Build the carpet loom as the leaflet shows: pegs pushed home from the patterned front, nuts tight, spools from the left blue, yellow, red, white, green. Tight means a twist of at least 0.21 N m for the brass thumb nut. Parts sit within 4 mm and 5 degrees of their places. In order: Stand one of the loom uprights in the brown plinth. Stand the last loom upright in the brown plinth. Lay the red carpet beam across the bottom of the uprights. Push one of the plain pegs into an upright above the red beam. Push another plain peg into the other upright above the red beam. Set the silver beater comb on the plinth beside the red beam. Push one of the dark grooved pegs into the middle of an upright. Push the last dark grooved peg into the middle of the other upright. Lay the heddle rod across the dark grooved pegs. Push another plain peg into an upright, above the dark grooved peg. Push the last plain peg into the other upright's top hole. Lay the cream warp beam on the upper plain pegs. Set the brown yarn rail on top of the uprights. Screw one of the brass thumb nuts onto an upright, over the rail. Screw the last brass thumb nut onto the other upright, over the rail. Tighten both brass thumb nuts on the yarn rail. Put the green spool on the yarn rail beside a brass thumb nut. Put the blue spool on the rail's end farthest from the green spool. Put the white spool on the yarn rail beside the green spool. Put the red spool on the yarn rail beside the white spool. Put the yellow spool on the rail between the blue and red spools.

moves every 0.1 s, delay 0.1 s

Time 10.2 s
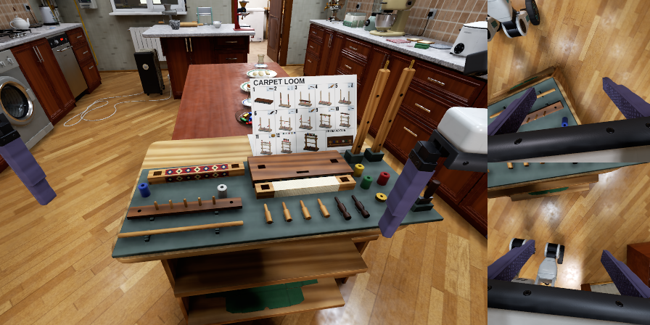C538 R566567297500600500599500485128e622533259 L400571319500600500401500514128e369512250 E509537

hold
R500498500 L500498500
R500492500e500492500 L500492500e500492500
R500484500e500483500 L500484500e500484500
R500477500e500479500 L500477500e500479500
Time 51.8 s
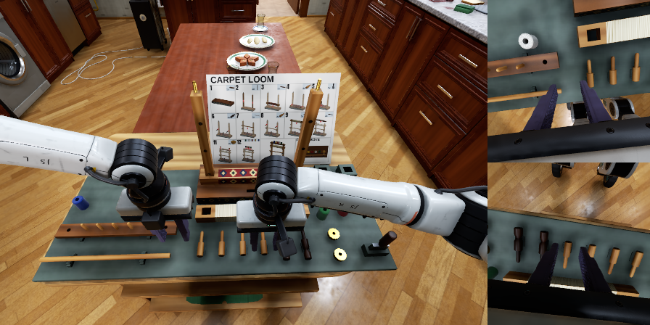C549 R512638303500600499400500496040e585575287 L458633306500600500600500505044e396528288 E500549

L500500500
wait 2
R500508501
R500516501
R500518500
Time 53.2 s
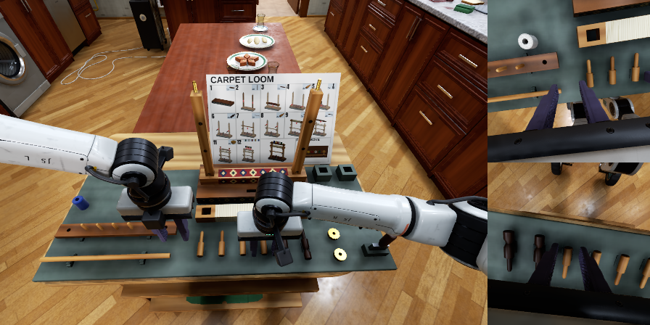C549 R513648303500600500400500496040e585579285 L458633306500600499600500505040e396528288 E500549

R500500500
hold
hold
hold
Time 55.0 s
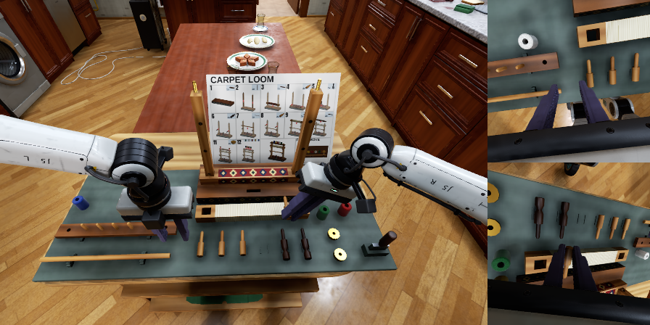C549 R529632322454588496412453497014e612571272 L458633306500600499600500505040e396528288 E500549

R522499530500501517500
R518497528500500515500
R511497522500500511500
R506498514500500507500
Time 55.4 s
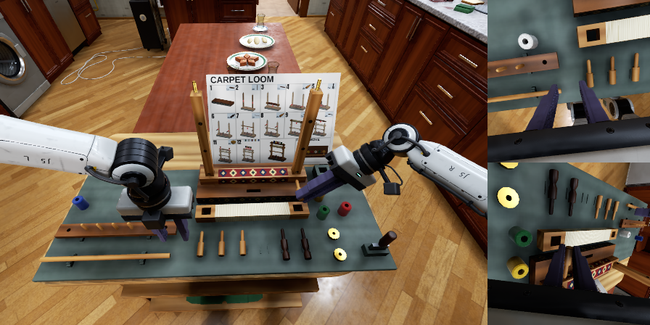C549 R539632335433574495426433499014e613572269 L458633306500600500600500505040e396528288 E500549

R503499507500500503500
hold
hold
hold
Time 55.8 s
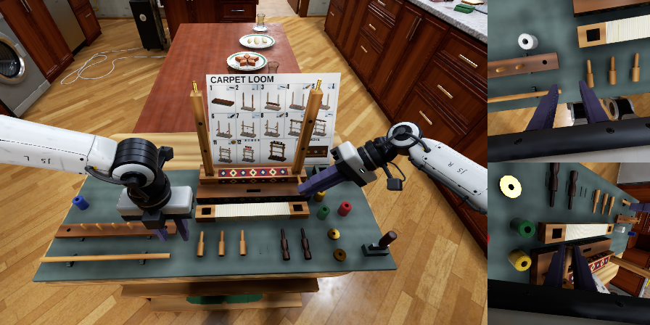C549 R539631338430571495429430499014e611573271 L458633306500600499600500505040e396528288 E500549

hold
hold
R501501500
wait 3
R499500504 L510503496
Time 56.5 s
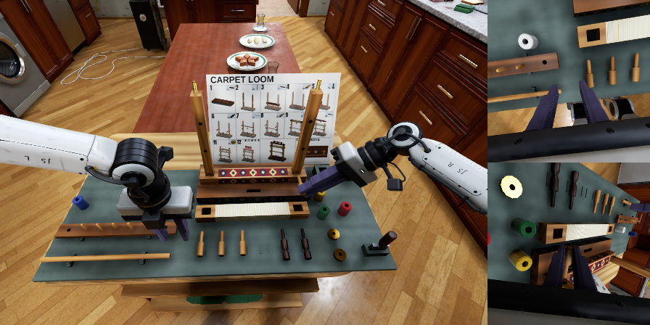C549 R540631338430571495429430499014e611573271 L458633306500600499600500505040e396528288 E500549

R498500508 L520507493
R499501510 L525509492
R500501509 L525509493
R500500508500500500500 L519508494
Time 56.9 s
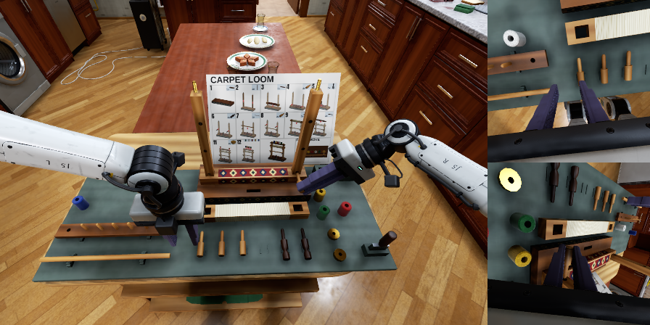C549 R539632341430571495429430499014e609574273 L465635304500600499600500505040e402530292 E500549

R500500507 L512507496
R500501505 L505505498
hold
L500500500
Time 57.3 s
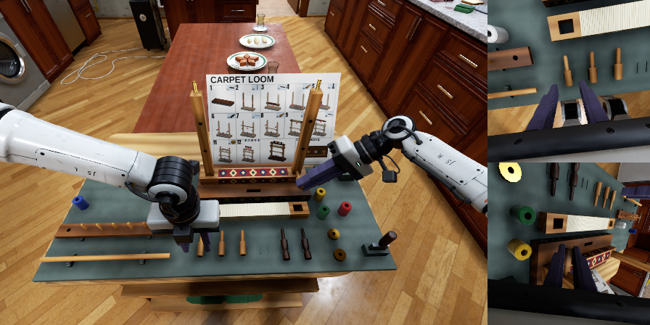C549 R539631343429571495429429499014e607573275 L471638302500600499600500505040e407533295 E500549

hold
R501501501 L500501501
R500501508 L500508501
R500501514 L500516500500501500500
R499501514499500500500 L500519499
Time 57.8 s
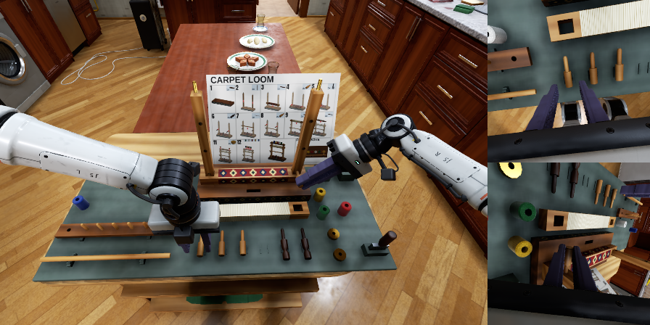C549 R539632346430571495429429499014e606573276 L471641302500600500600500505040e407534295 E500549

R499502511499500500515 L500517500e505508502
R500502506500500500514 L500513500e505505502
L499510500501500500467
R500500500
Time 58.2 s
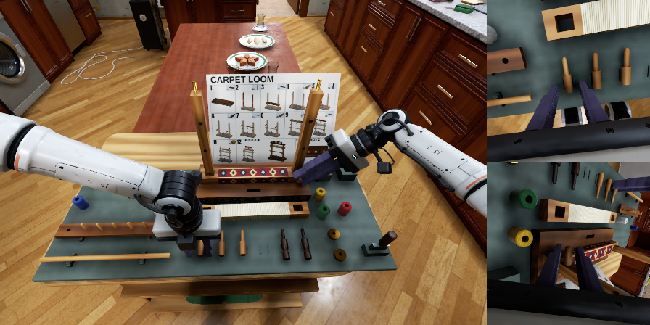C549 R539632349429571495429429499029e601572280 L471647302500600500600500504040e409537296 E500549

L500501499500500500500
L500500500
hold
hold
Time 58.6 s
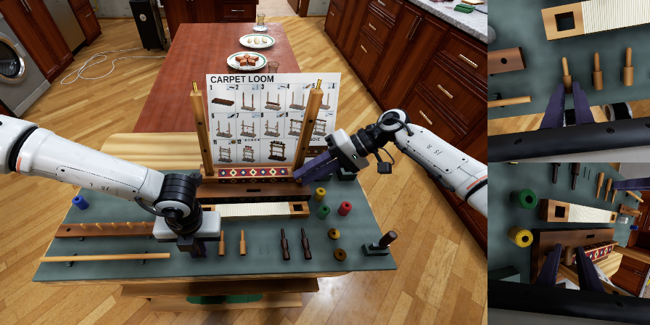C549 R539632349429571495429429499028e602573280 L471648302500600500600500504015e409538296 E500549

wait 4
R501499500
R508492501501499499500
R515485501504496498500
R519485498513488497500
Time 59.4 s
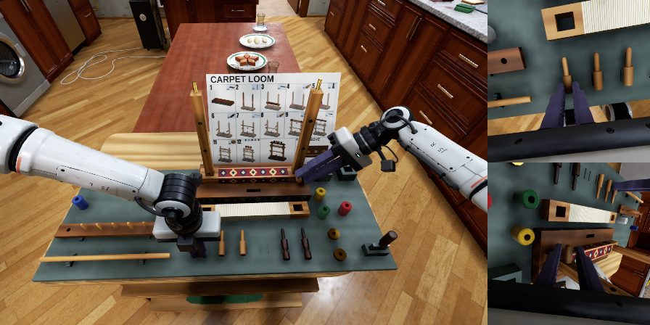C549 R541629350430571495429430497028e602572280 L471648302500600500600500504014e409538296 E500549

R519487494520480495504
R517489491522476493500
R517490489522475492500
R517491487521474492500
